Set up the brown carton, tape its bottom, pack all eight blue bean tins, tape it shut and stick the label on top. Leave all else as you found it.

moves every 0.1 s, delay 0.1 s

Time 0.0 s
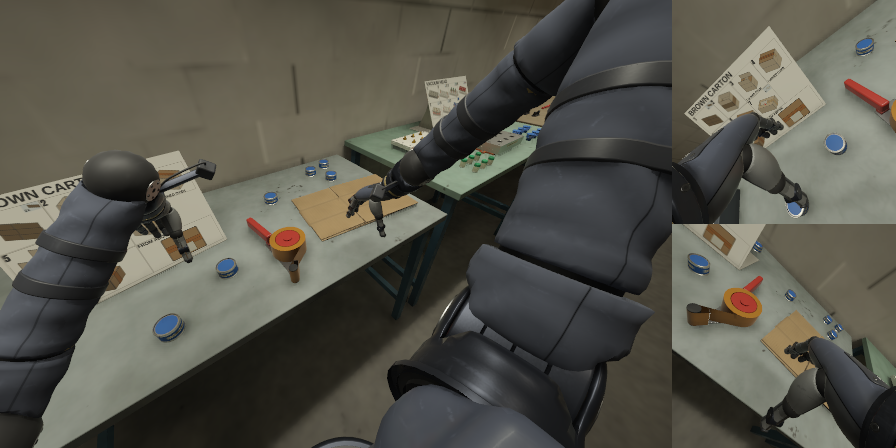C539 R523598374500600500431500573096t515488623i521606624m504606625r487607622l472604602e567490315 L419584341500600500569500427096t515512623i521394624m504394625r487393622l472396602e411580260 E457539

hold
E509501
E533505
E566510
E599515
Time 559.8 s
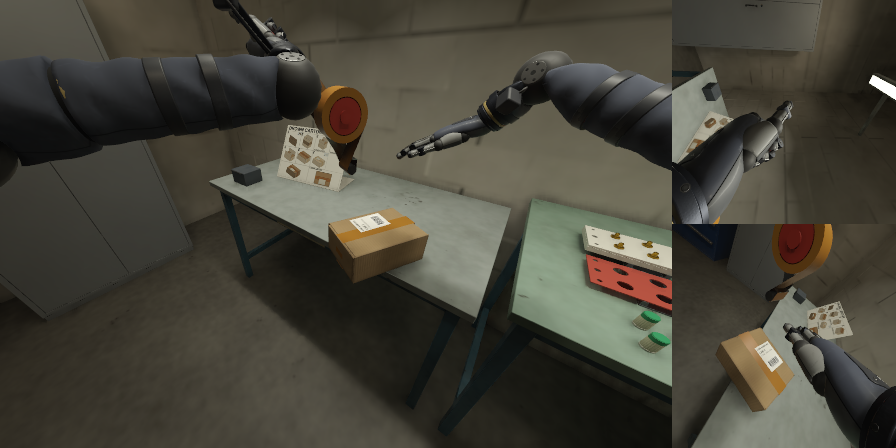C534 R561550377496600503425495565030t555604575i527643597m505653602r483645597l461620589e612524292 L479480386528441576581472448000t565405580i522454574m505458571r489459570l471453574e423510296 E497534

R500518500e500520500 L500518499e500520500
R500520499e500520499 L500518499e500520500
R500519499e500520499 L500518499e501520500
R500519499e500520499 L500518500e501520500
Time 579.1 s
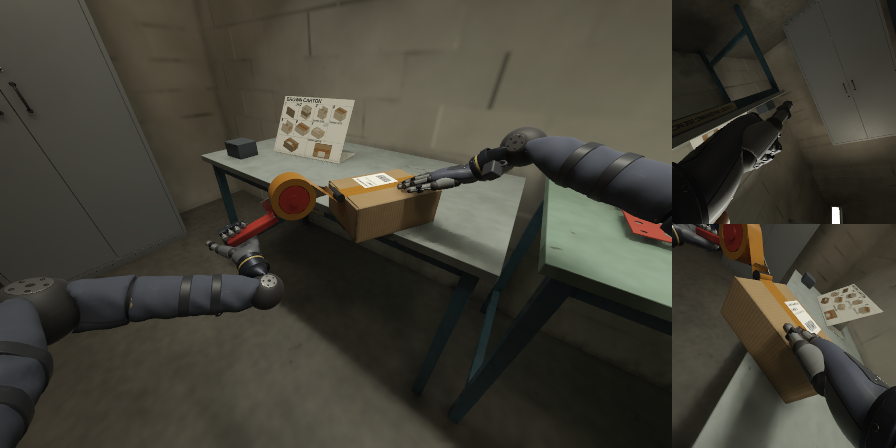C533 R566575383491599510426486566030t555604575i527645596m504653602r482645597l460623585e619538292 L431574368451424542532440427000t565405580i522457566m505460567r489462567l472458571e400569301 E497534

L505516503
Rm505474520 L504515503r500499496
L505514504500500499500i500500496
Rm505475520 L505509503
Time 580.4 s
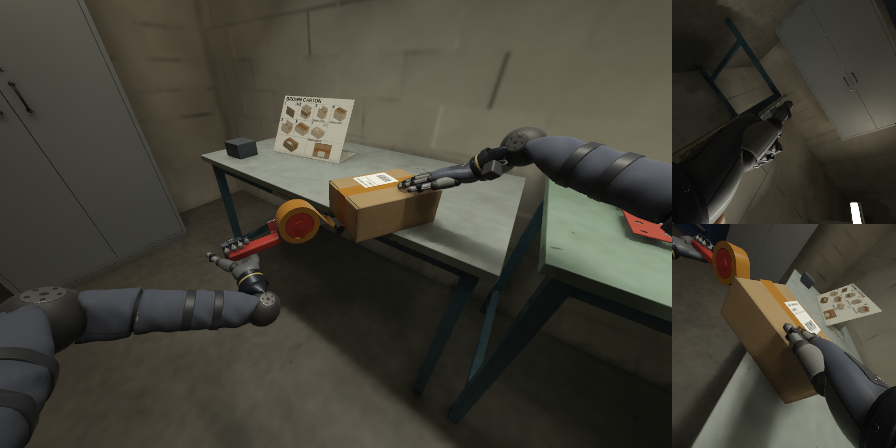C533 R566575383491599510426486566030t555604575i527645596m504653602r482645597l460623585e619538292 L432584369463421548540439431000t565405580i522458566m505460566r489462566l472458570e400573300 E497534

hold
L499498502
R500516499 L499498501
L499499501500500496500
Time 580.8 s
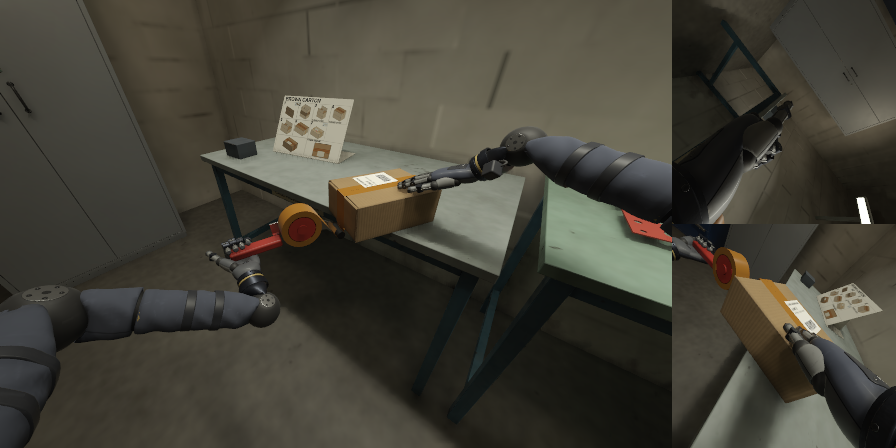C534 R566575383491599510426486566031t555604575i527645596m505654601r482645597l460623585e619538292 L432584369466420549543440432000t565405580i522458566m505460566r489462566l472458570e401572300 E497534

hold
Rm503475520 L500500502
L500500502501500497500
R500516498 L501500502
Rm503476519 L501503502501500496500
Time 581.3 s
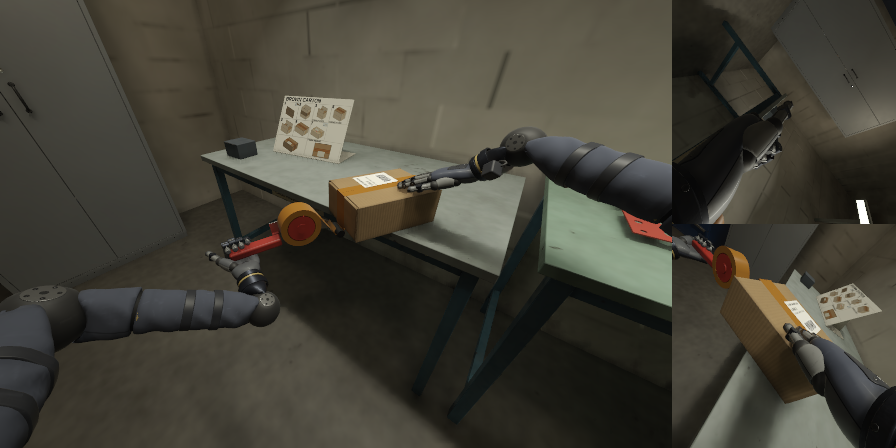C533 R566575384490599510426486566030t555604575i527645596m505653602r482645597l460623585e619538292 L432584369464420549542440432000t565405580i522458566m505460566r489462566l472458570e400572300 E497534

L501509502503500495500e506504503
L500517502505500492500
L501524502506499490500
L502528502507499488500
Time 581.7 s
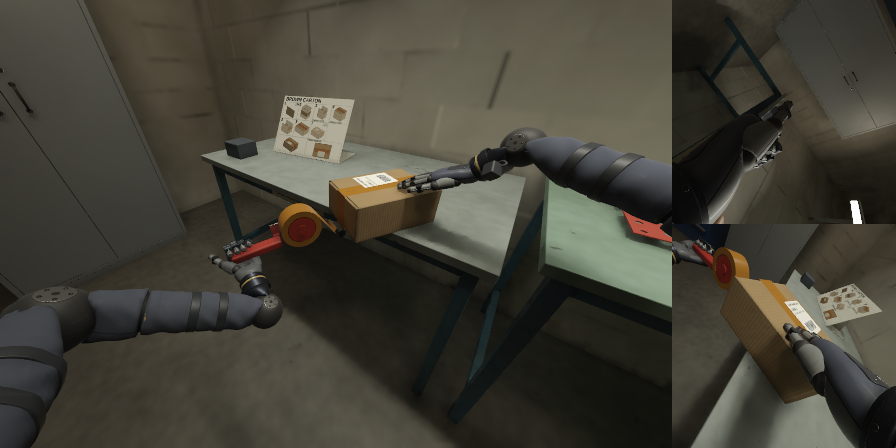C534 R566575383490599510426486566030t555604575i527645596m505653602r482645597l460623585e619538292 L432588369461420546539441430000t565405580i522458566m505460566r489462566l472458570e402575301 E497534

L503529503507500488500
L504529503506500487500
L505529503505500487500
Rm503476520 L506529504504500487500
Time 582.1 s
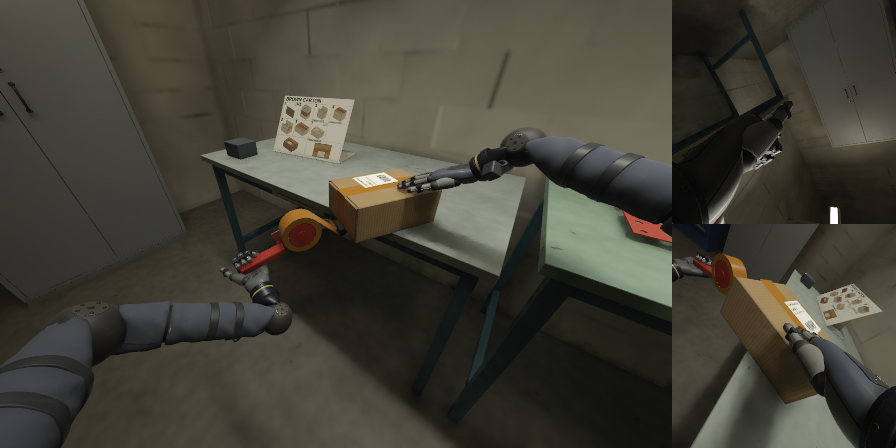C534 R566575383490599510426486566030t555604575i527645596m505653602r482645597l460623585e619538292 L433600369449423538531442424000t565405580i522458566m505460566r489462566l472458570e409584301 E497534

L507528504505500486500
L509528505505500486500
L511528506505501486500e521516501
L512528507505501486500e523515502
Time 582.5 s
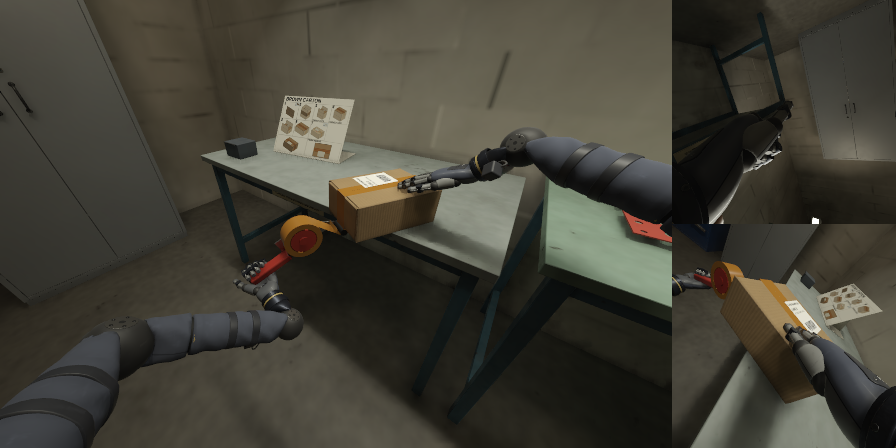C534 R566575383490599510426486566031t555604575i527645596m505654601r482645597l460623585e619538292 L435613370437429533523443421000t565405580i522458566m505460566r489462566l472458570e416593301 E497534

L512528507505500485500
L512527506505500485500
L511525506505500486500
L510520505504500488500
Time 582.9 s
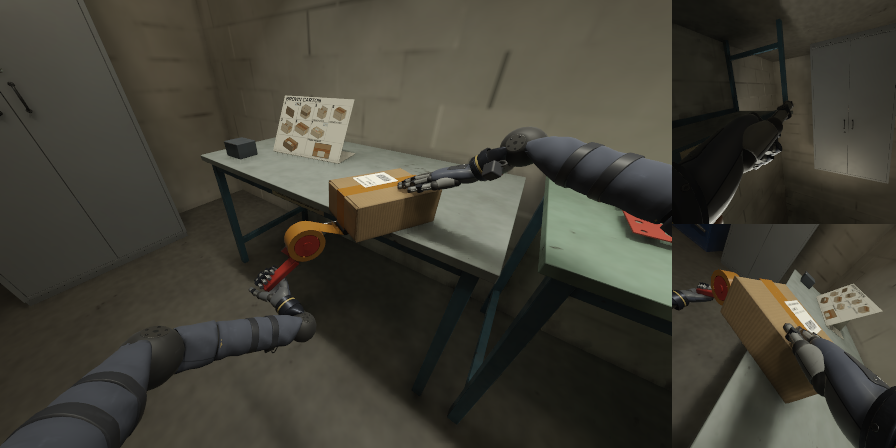C534 R566575383490599510426486566031t555604575i527645596m505654601r482645597l460623585e619538292 L440625373427438528514446417000t565405580i522458566m505460566r489462566l472458570e426600301 E497534

L510514505503501490500
Rm502475521 L509510505503501491500
L509509505502501491500
L508509505502500491500
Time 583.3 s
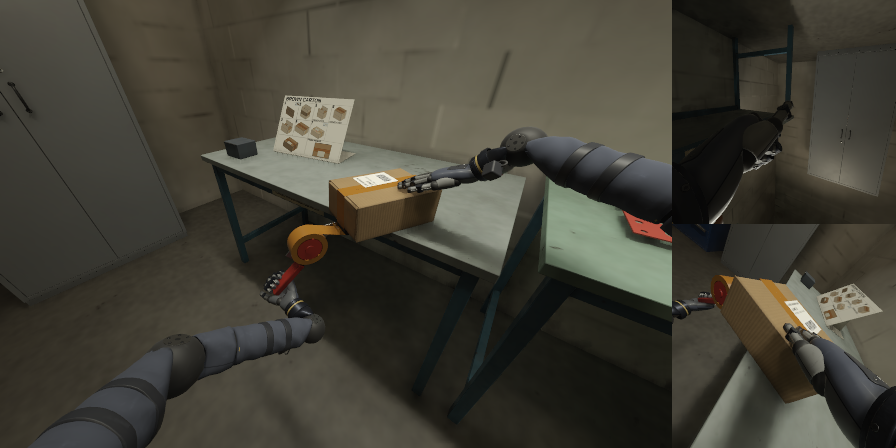C534 R566575383490599510426486566031t555604575i527645596m505654601r482645597l460623585e619538292 L444632374421444526508449415000t565405580i522458566m505460566r489462566l472458570e434604300 E497534

L508508505503500492500
L509507506503500492500
L510506506502500492500
L509504505
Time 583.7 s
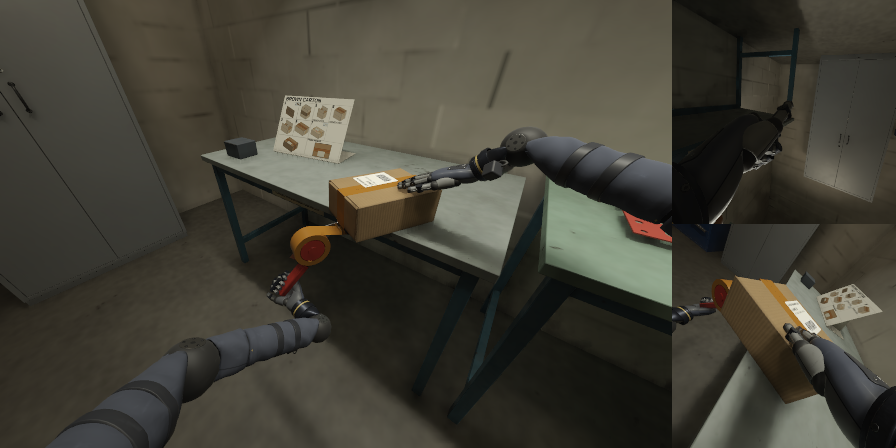C534 R566575383490599510426486566031t555604575i527645596m504654602r482645597l460623585e619538292 L447636376418448524506451413000t566405580i522458566m505460566r489462566l472458570e441606300 E497534

hold
hold
L499500501501500494500
Rm503474521
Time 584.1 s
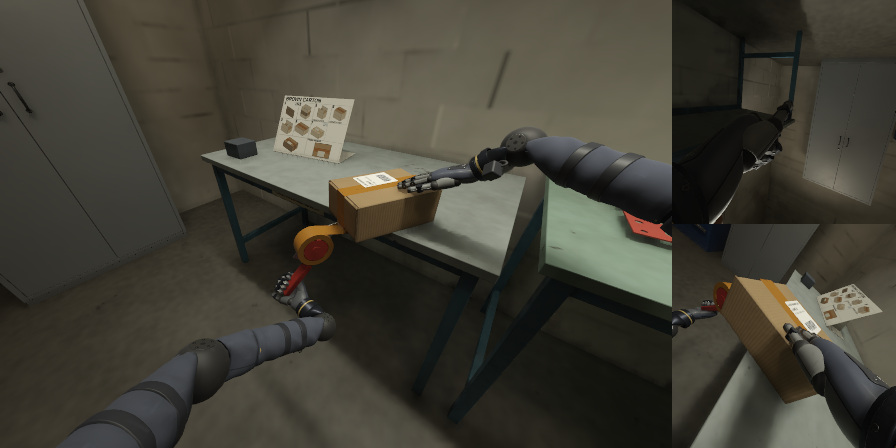C534 R566575383490599510426486566031t555604575i527645596m504654602r482645597l460623585e619538292 L450637377417449524505451413000t566405580i522458566m505460566r489462566l472458570e444607299 E497534

L500500501502500494500
hold
hold
L500498502
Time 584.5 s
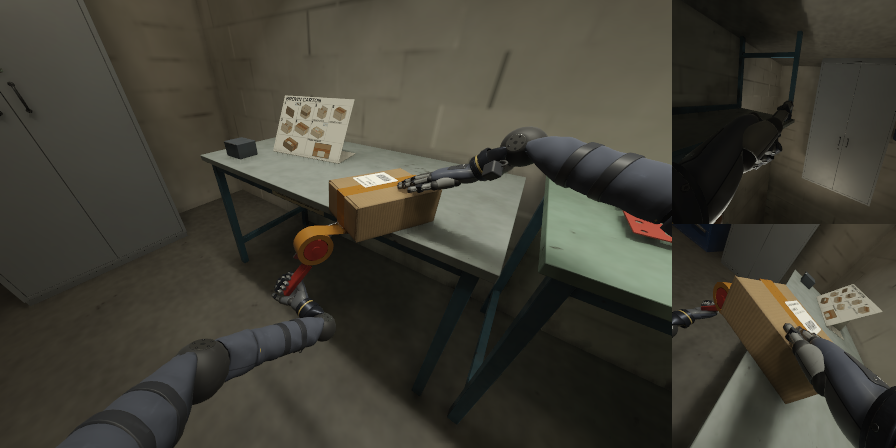C534 R566575383490599510426486566031t555604575i527645596m504654602r482645597l460623585e619538292 L450637377417450524505451413000t566405580i522458566m505460566r489462566l472458570e444607299 E497534

L500497502
L500496502
hold
L495506499501500494500
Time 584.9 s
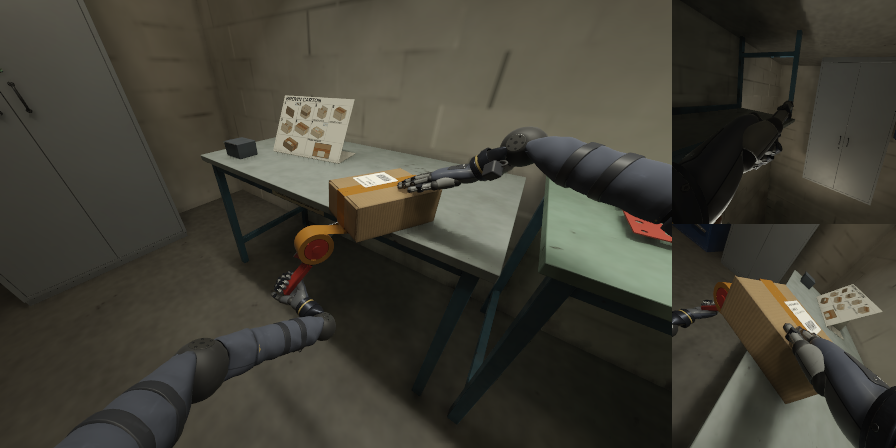C534 R566575383490599510426486566031t555604575i527645596m504654602r482645597l460623585e619538292 L450636377418449524505451413000t566405580i522458566m505460566r489462566l472458570e444606300 E497534

L488514496500500495500l500501498
L480516493499500497500
L473512490499500500500
L464503485498500503500
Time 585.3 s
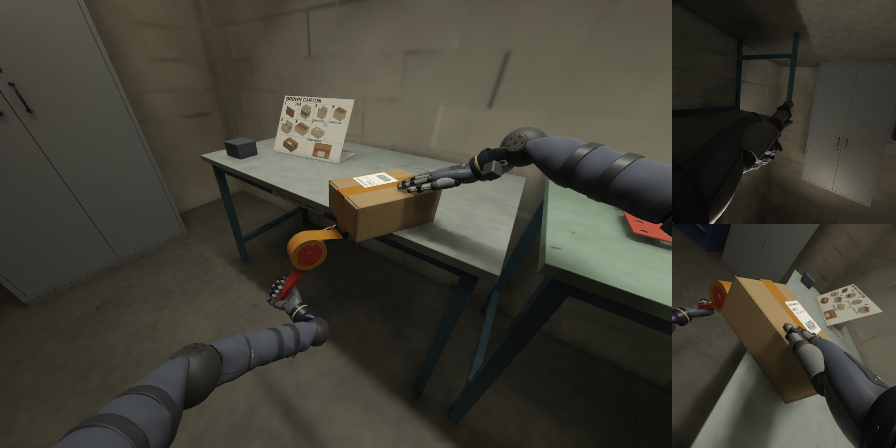C533 R566575383490599510426486566031t555604575i527645596m504654602r482645597l460623585e619538292 L444641375418449525505450414000t566405580i522458566m505460566r489462566l472458569e440608298 E497534

L457493482497500506500e449491495
L457483483496500507500e449485497
L462475486496500508500
L470464489496500509500
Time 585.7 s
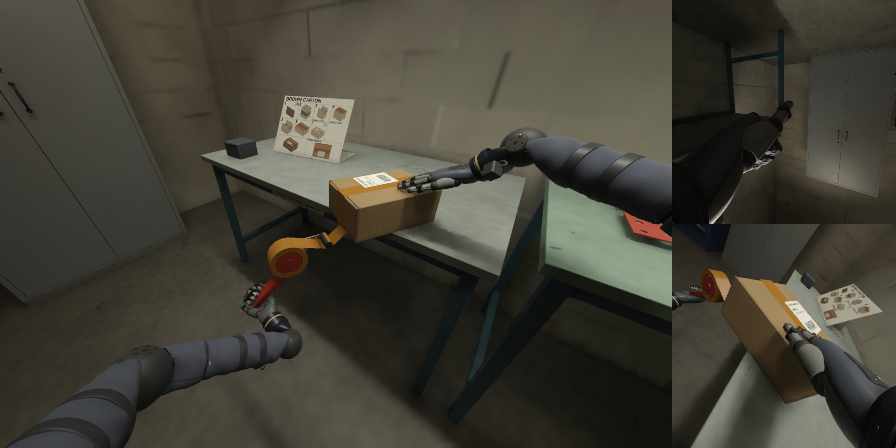C533 R566575383490599510426486566031t555604575i527645596m504654602r482645597l460623585e619538292 L427636367424441528511446416000t566405580i522458566m505460566r489462566l472458569e421605296 E497534

L477456492496499509500i500499496
L483451494496499509500
L486448495496500509500e471467499
L487447496496500509500r500499496e473465498
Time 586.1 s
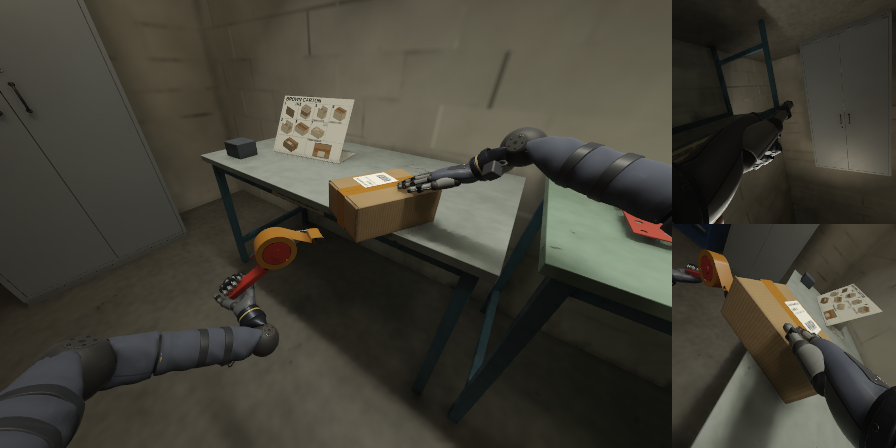C534 R566575383490599510426486566031t555604575i527645596m504654602r482645597l460623585e619538292 L418617363435432533520443420000t566405580i522458566m505460566r489462566l472458569e404594294 E497534

L487447496496499509500e474466495
L487447496496499509500e475467492
L487447496496500509500
L486447496496500509500
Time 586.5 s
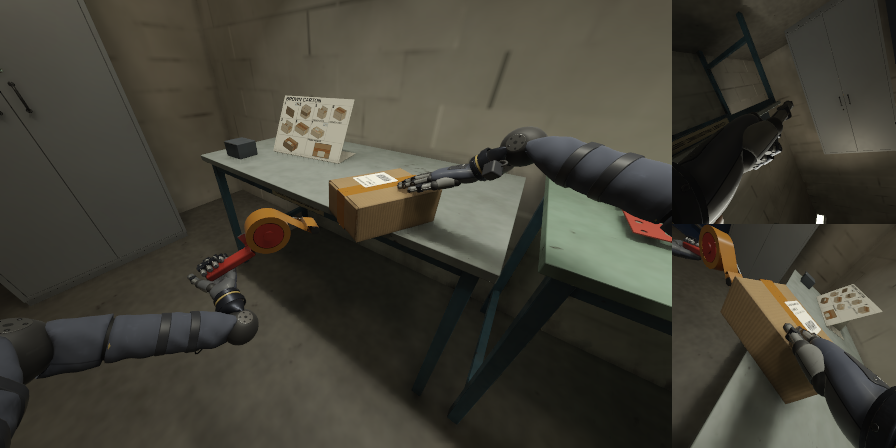C534 R566575383490599510426486566031t555604575i527645596m504654602r482645597l460623585e619538292 L413593361447424538529442424000t565405580i522458566m505460566r489462566l472458569e392579291 E497534

L487447497496500509500
Rm503474521 L489446498496500509500e481470483
L492447498496500509500e482470482
L497447500496500509500e486471485
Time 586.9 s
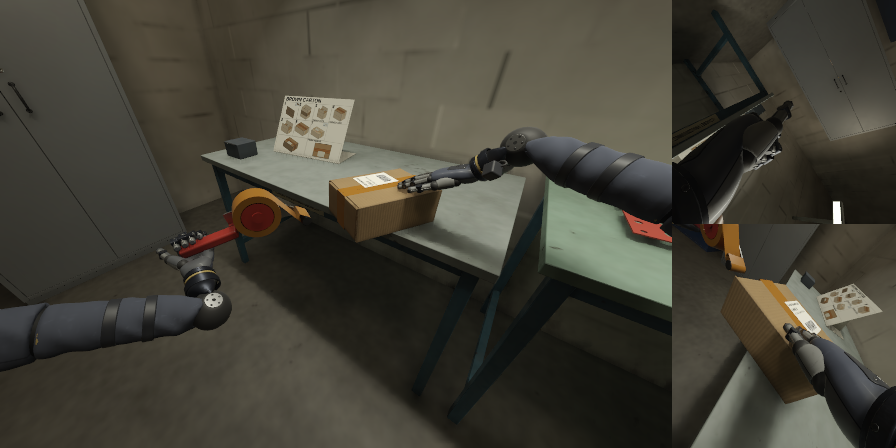C533 R566575383490599510426486566031t555604575i527645596m504653602r482645597l460623585e619538292 L408570359460419544539442428000t565405580i522458566m505460566r489462565l472458569e382566284 E497534

L501448502496500509500
L506448505496499509500
L511448507496499509500
L515448508496500510500e500475498
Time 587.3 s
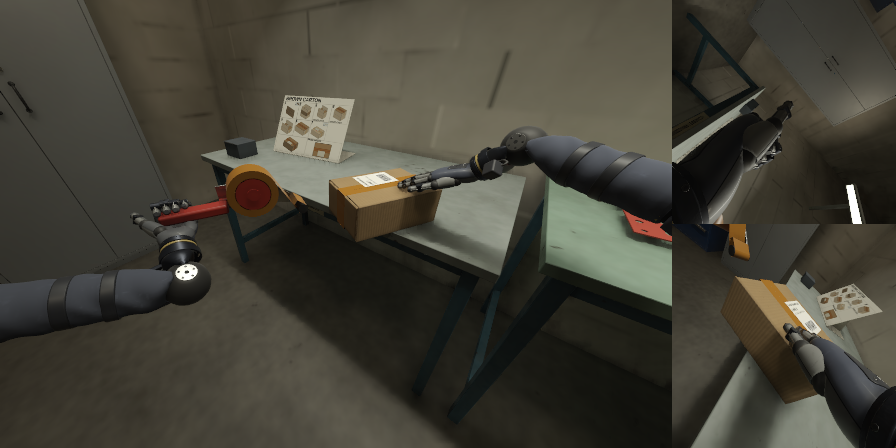C533 R566574383490599510426486566031t555604575i527645596m504653602r482645597l460623585e619538292 L410547360474417549549445433000t565405580i522458566m505460566r489462565l472458569e377554278 E497534

L517448509495501510500
L517448509495500510500
Rm503473521 L517448510495500510500
L517448510495500510500
